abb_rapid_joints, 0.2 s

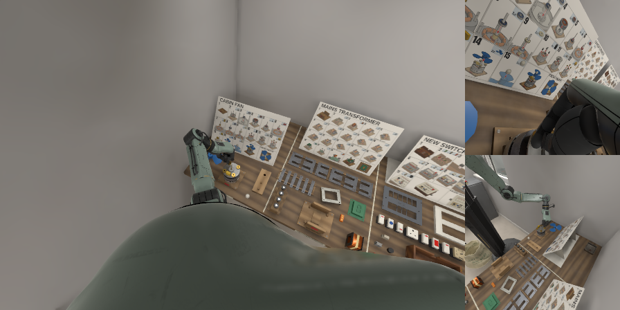R joints 1 27 58 -41 -92 76, 612 -149 115, -27 -8 -96, 16 -99 4, 0, tips 11 59 143, 25 47 143, 8 54 77, -14 50 69. Torso joints 834. Base. Head -17 57. Camera 97 -21 1001, 52 -16 -84, -30 -95 0
MoveAbsJ [1.3,27.1,57.8,-41.2,-92.1,75.8], vmax, fine, tool0;
g_MoveTo 0.0;
Set_thumb [11.4,59.4,143.4];
Set_index [25.4,46.6,142.8];
Set_middle [7.9,53.6,76.9];
Set_ring [-13.6,50.2,68.8];
Set_torso [834.2];
Set_base [0.0,0.0,0.0];
Set_head [-17.3,57.3];

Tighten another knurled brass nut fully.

MoveAbsJ [1.2,26.7,59.9,-41.3,-93.5,74.7], vmax, fine, tool0;
Set_thumb [22.4,77.4,135.4];
Set_index [27.4,36.5,136.2];
Set_middle [8.0,54.0,76.0];
Set_ring [-13.6,50.9,67.8];
Set_base [0.1,0.0,0.0];
